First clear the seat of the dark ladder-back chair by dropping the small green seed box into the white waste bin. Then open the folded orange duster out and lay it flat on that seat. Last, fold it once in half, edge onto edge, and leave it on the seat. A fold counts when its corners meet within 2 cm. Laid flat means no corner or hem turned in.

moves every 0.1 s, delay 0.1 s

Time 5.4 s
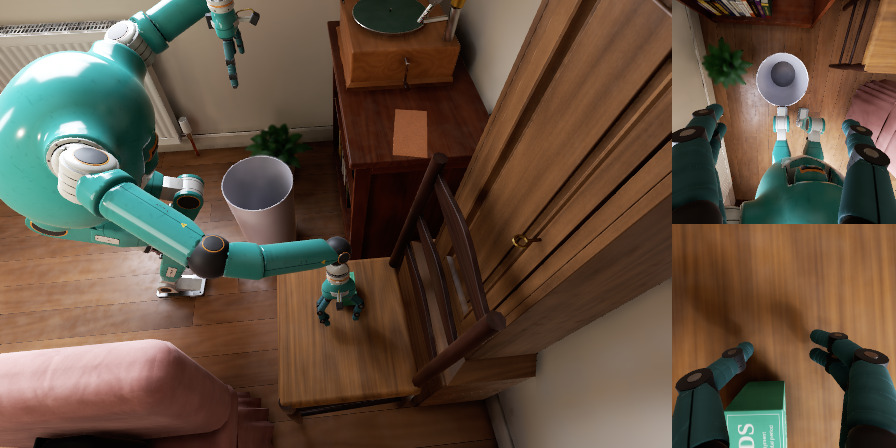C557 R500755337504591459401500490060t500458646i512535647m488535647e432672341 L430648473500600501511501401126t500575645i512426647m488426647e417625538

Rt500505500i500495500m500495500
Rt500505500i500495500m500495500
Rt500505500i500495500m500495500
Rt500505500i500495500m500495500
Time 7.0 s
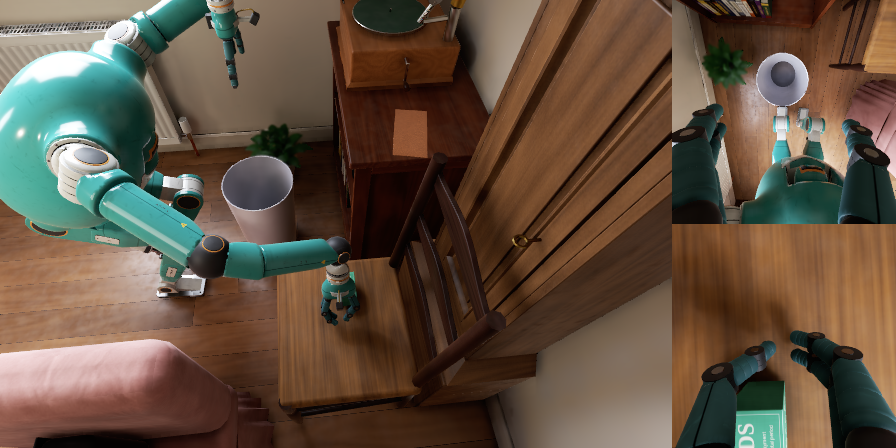C557 R500755337504591459401500490012t500484646i512513647m488513647e432672341 L430648473500600501511501401126t500575645i512426647m488426647e417625538

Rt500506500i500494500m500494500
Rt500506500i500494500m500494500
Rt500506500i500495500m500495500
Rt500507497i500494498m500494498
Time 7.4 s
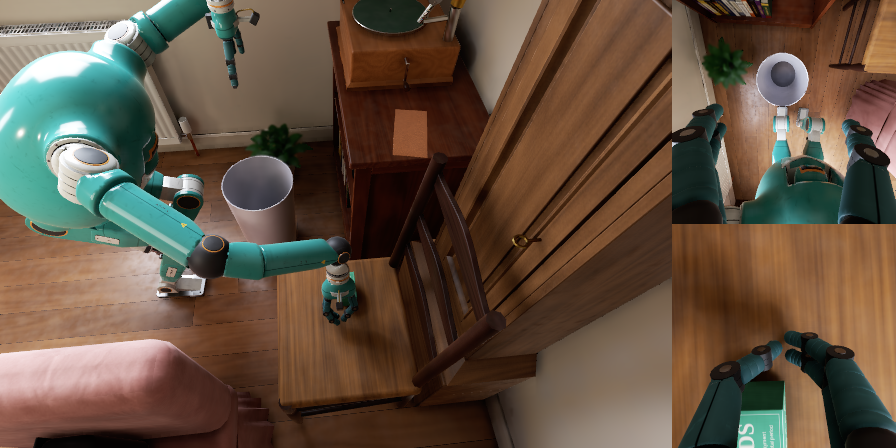C557 R500755337504591459401500490000t500491646i512507647m488507647e432672341 L430648473500600501511501401126t500575645i512426647m488426647e417625538

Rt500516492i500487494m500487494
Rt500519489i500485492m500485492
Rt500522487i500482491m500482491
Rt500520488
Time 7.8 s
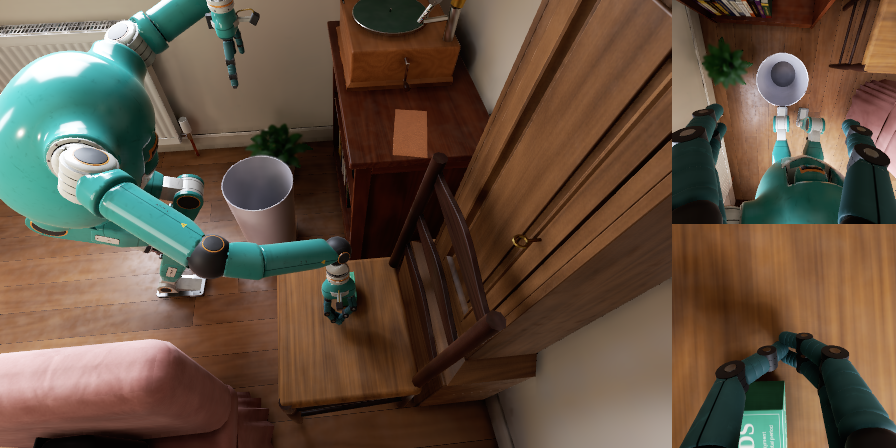C557 R500755337504591459401500490000t500498643i512502645m488502645e432672341 L430648473500600501511501401126t500575645i512426647m488426647e417625538

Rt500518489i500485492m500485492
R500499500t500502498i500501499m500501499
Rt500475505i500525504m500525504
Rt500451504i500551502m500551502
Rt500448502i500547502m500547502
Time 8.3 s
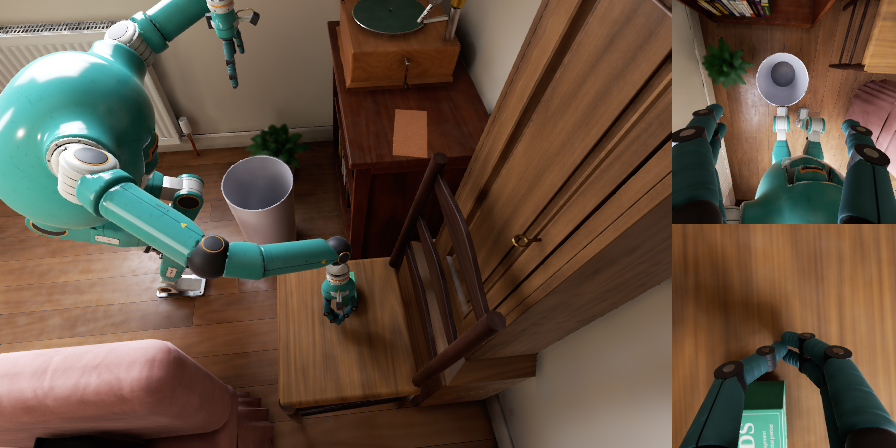C557 R500754337504591459401500490024t500479648i512520649m488520649e432671341 L430648473500600501511501401126t500575645i512426647m488426647e417625538

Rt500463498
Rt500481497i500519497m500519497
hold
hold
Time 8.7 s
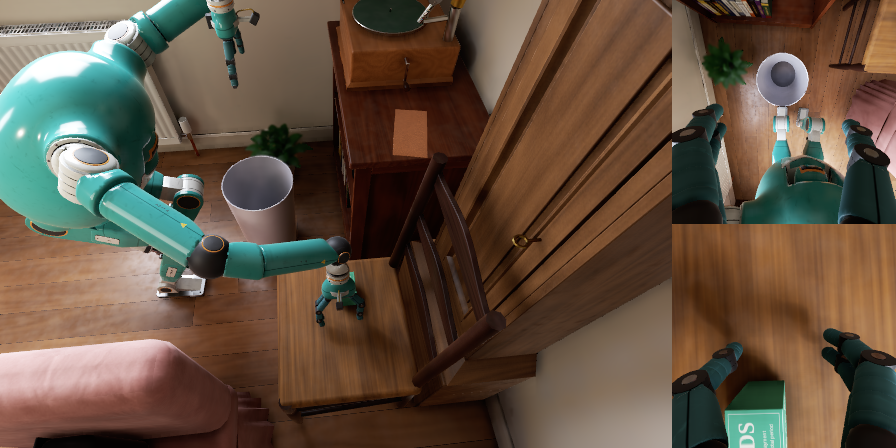C557 R500754337504591459401500490096t500442646i512555647m488555647e432671341 L430648473500600501511501401126t500575645i512426647m488426647e417625538

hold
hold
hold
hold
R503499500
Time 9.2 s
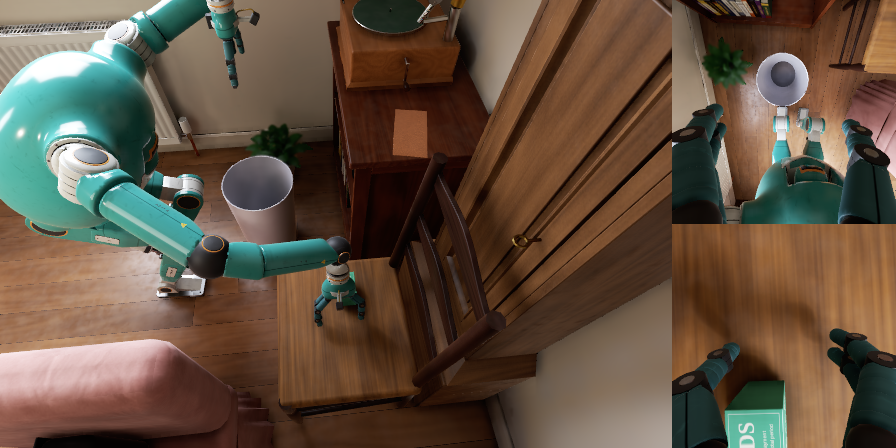C557 R500754337504591459401500490100t500441646i512558647m488558647e432671341 L430648473500600501511501401126t500575645i512426647m488426647e417625538

R506499501
R508499502
R509500502
R510500502
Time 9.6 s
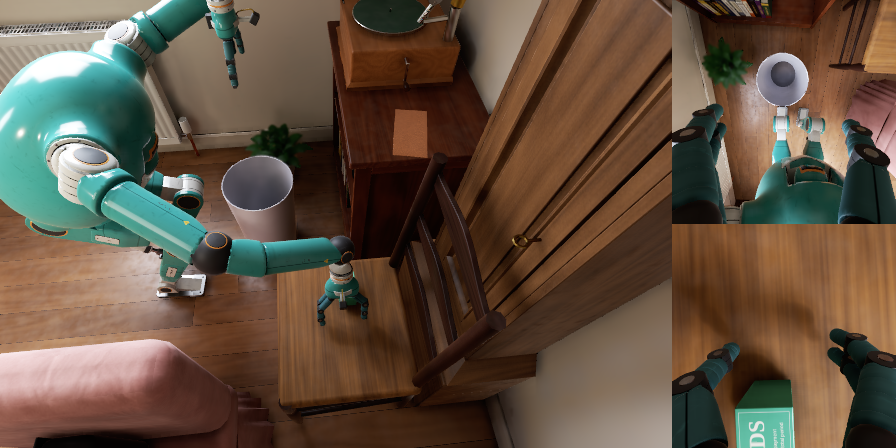C557 R504754337504591459401500490100t500441646i512558647m488558647e434673345 L430648473500600501511501401126t500575645i512426647m488426647e417625538

R510500501
R509501502
R506501503t500501500i500499500m500499500
R503500509
